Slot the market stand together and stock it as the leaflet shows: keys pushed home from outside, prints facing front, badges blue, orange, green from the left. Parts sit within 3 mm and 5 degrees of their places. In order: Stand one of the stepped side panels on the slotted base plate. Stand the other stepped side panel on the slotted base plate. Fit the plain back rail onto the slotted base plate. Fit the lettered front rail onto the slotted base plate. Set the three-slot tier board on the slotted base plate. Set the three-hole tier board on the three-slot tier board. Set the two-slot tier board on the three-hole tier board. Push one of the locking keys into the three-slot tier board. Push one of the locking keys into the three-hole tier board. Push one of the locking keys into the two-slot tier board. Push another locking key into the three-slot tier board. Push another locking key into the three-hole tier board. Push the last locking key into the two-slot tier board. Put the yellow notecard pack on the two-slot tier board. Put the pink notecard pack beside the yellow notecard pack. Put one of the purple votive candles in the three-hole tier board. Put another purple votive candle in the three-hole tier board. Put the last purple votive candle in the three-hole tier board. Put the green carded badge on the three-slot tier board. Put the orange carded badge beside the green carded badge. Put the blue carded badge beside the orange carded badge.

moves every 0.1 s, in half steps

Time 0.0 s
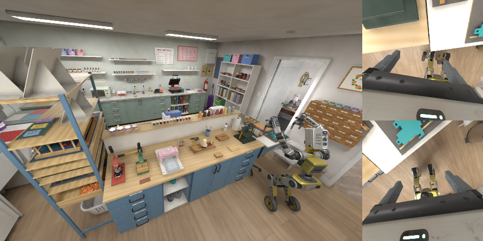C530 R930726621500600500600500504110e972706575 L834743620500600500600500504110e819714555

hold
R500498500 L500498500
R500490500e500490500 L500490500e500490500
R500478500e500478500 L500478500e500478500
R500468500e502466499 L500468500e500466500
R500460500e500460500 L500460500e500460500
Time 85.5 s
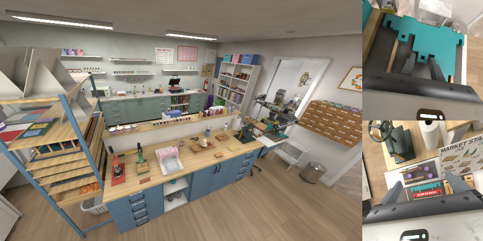C530 R841697739458587472462511592110e879679818 L945796687561574527540500409037e975723679

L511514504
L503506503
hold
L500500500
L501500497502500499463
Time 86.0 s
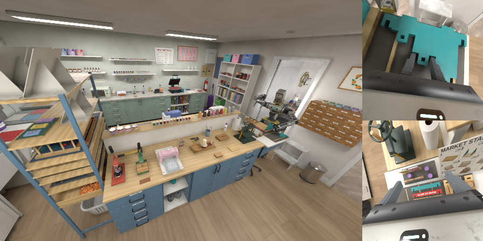C530 R841697739458587472462511592110e879679818 L946798687561574527540500409037e976724679

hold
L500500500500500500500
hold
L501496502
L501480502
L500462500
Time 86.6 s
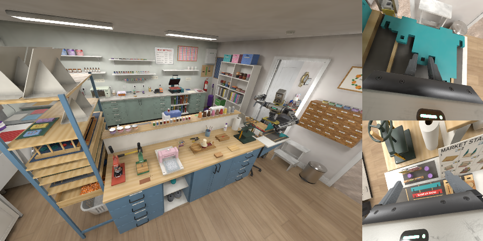C530 R841697739458587472462511592110e879679818 L946795687561574527540500409026e977723678

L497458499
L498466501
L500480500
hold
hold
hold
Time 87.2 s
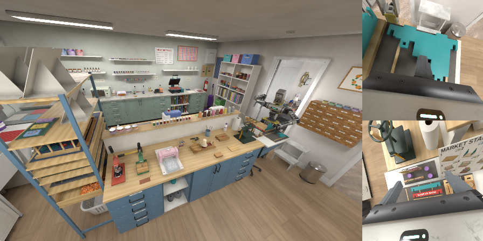C530 R841697739458587472462511592110e879679818 L946789687561574527540500409000e978720677

hold
L500500500500500500540
hold
hold
hold
L495498498
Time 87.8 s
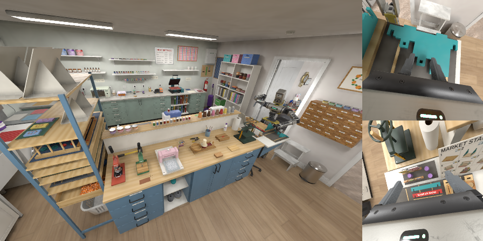C530 R841697739458587472462511592110e879679818 L946789687561574527540500409040e978720677

L478494490
L462490484
L460490483
L466492487
L482496493
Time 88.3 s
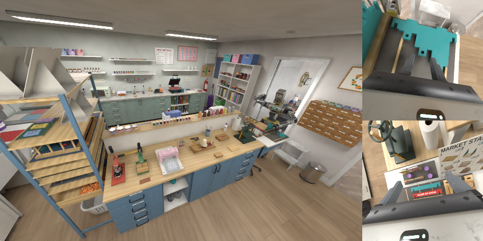C530 R841697739458587472462511592110e879679818 L937787684561574528541501409040e970720681

hold
hold
L503500497501502502500
L521500484508514508500
L543500470518526516500
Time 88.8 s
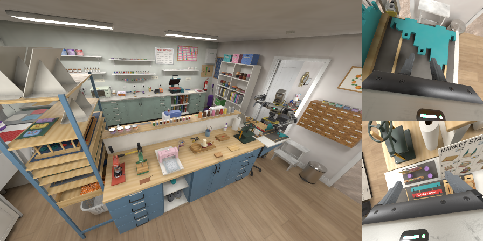C530 R841697739458587472462511592110e879679818 L938787682561575527536503407040e971720680

L561498460525534522500
L569498454530540524496
L573500452531544526500
L573500452531544526500
L573498452530542524500
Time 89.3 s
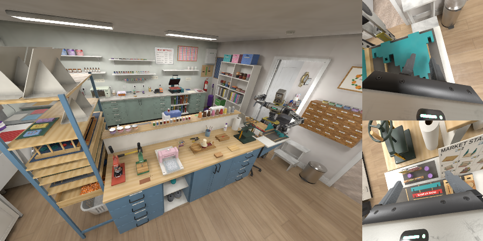C530 R841697739458587472462511592110e879679818 L957786670553581526496533406036e993718674

L573498452530542524500
L573498452531544526500
L573500452531544526500
L572500455530544524500
L568498457529542522500
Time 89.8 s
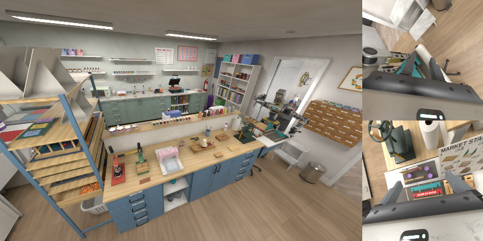C530 R841697739458587472462511592110e879679818 L977786657545584531452551429036e999717674

L554498465523534518500
L540498476516524512500
L520500487510512507500
L507500495
hold
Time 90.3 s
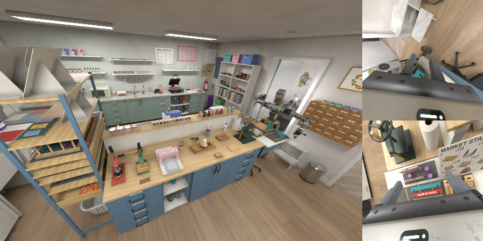C530 R841697739458587472462511592110e879679818 L986786651542584534435554447036e999718675

hold
B500500497
B500500487
B500500472
R497500503 L498500501500502500500 B500500458
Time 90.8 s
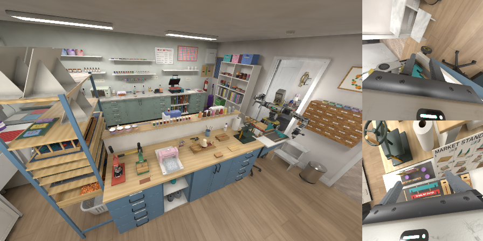C530 R838697747457587475467511594110e879679822 L977786651544584532432554451036e999718674

L496500502 B500500446
R499500503 B500500437
L498498501 B500500431
B500500428
R501500502 B500500428
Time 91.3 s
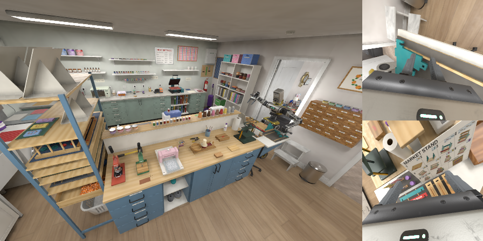C530 R829697785452587486492511599110e887679846 L940786657551584519421554470036e980718670

B500500431
R500500500 B500500438
B500500447
B500500458
R501500497 L502502499 B500500472
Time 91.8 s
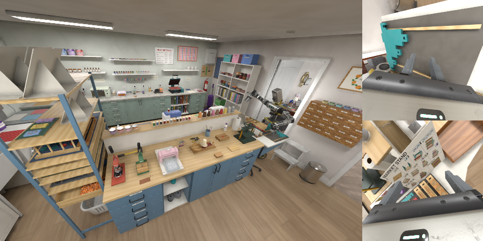C530 R829697816450587496512511599110e900679866 L911786669553584509417554487036e951718674

B500500487
R500500496 L503502497
L503500497
hold
hold
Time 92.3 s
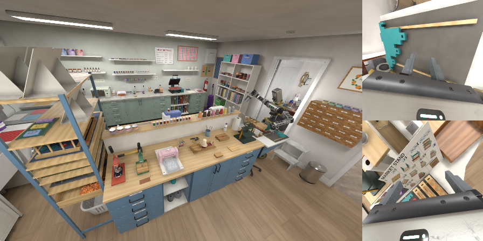C530 R829697818450587497513511599110e901679867 L910786669553584508417554488036e949718674

hold
hold
L503500523514516502500
L509500544530532504500
L512500556537540505500
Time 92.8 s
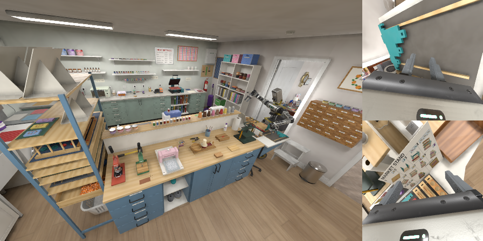C530 R829697818450587497513511598110e901679867 L911786675553584512415553509036e950718674

L514498557540544506500
L525498550542544506500
L536498541542544506500
L546498530543544507500
L552498519543544507500
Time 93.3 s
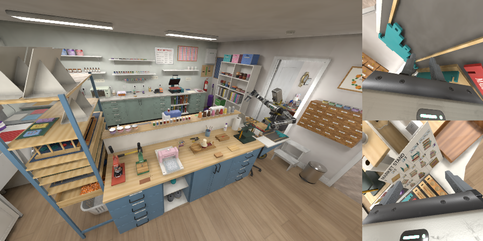C530 R829697818450587497513511598110e901679867 L921785687555581521428533560036e957718672

L555498502542544506500
L554498489542544506500
L555500480542544506500
L556506478537542505500
L548516490523526503500
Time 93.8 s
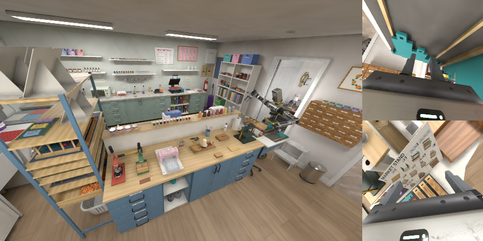C530 R829697818450587497513511598110e901679867 L935786683560575527457502590036e968718670

L535524504509510500500
L518518505503504501500
hold
hold
hold
L509512505499498498500
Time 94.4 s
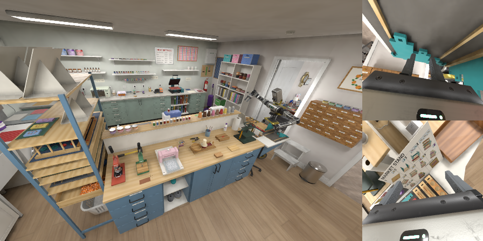C530 R829697818450587497513511598110e901679867 L939789684561575527460500591036e971717670

L517524510
L522530510
L522528510
L520524511
L518520507
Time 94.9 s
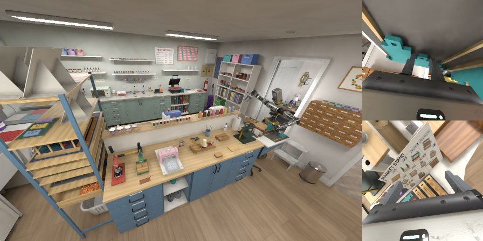C530 R829697818450587497513511598110e901679867 L944796687561574527459500591036e972718670

L511514504
L505506502
hold
L500500500
L500500500500500500464
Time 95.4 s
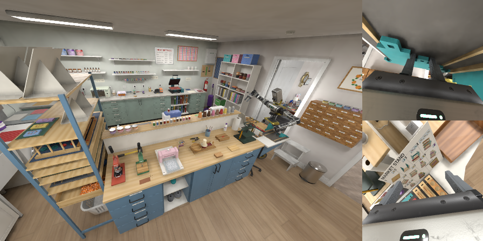C530 R829697818450587497513511598110e901679867 L946798687561574527459500591036e973718670

hold
L500500500
hold
L500496500
L500480500
L500462500
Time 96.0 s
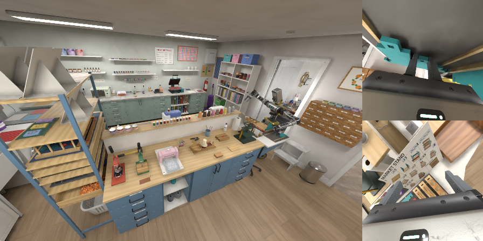C530 R829697818450587497513511599110e901679867 L946796687561574527459500591026e974717670

L500460500
L498466501
L498480501
L500492500
hold
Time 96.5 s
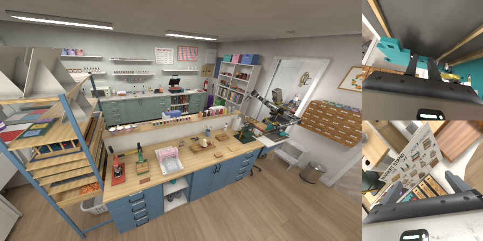C530 R829697818450587497513511598110e901679867 L946789687561574527459500591026e977716670

hold
B500500501
B500500508
B500500520
R501500497 L502500499 B500500535
B500500548
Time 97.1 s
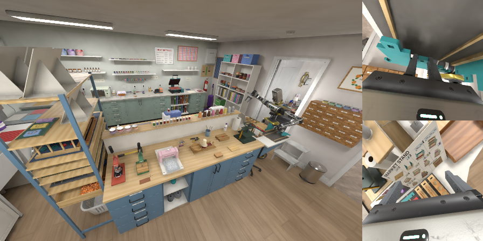C530 R828697809450587494508511599110e897679863 L952789685559574531454500589026e984716670

R500500496 L504500498 B500500559
B500500566
B500500571
B500500572
B500500570
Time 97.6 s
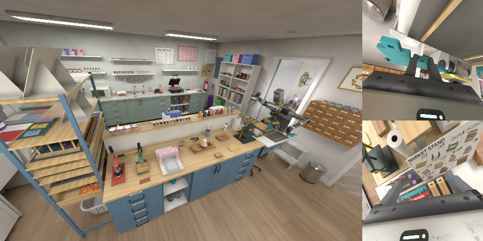C530 R831697770453587482483511598110e885679839 L982789682550574545433500574026e999716675

B500500565
B500500557
B500500546
B500500534
R499500503 B500500520
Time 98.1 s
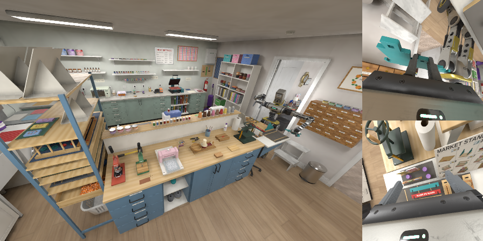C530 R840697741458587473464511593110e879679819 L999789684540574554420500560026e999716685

L497500499
R497500503 L496500500
hold
hold
hold
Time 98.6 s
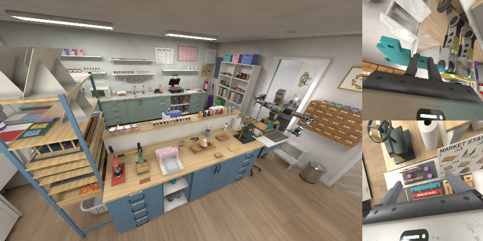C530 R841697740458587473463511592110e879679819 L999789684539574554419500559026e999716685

R500500500 L489480520499486483500
L476460544496470467500
L468448556496462456500
L466444561497460453500
L465442564496458451500
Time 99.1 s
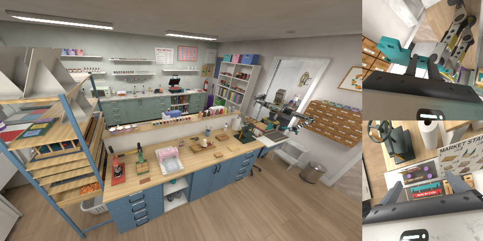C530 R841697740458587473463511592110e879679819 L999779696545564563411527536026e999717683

L465442564496458451500
L462442563496458451500
L460442564496458451500
L458446564496456451500
L456450563496456451500
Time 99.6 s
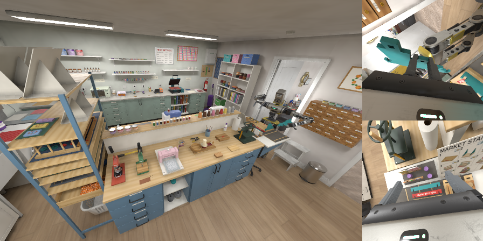C530 R841697740458587473463511592110e879679818 L990764713542547578426567500026e999717681

L452454560498456451500
L446458561496456451500
L442464561496458451500
L440470562496458451500
L435476561496456451500
